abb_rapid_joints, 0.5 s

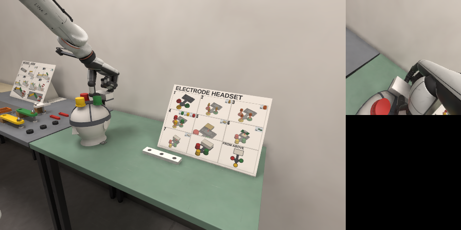R joints -15 24 102 -35 23 33, 715 159 956, 1 -1 -100, 100 1 1, 24, tips 24 34 154, 24 96 156, 9 64 89, -15 60 79, -31 60 72. Torso joints 531. Base. Camera 81 -528 1210, 84 42 -36, 46 -89 4
MoveAbsJ [-15.1,24.4,101.6,-35.0,22.8,33.2], vmax, fine, tool0;
g_MoveTo 24.3;
Set_thumb [23.7,34.1,154.1];
Set_index [24.1,95.7,155.6];
Set_middle [9.5,63.8,89.2];
Set_ring [-14.5,60.3,79.4];
Set_little [-31.0,59.8,72.0];
Set_torso [530.5];
Set_base [0.0,0.0,0.0];

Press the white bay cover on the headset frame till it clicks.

MoveAbsJ [-15.0,24.3,101.7,-34.8,23.0,32.9], vmax, fine, tool0;
g_MoveTo 33.5;
Set_thumb [20.2,28.6,160.0];
Set_index [21.9,104.4,162.5];
Set_middle [9.5,62.3,96.7];
Set_ring [-14.5,57.8,85.4];
Set_little [-30.5,57.8,76.5];
Set_base [0.1,0.2,0.0];
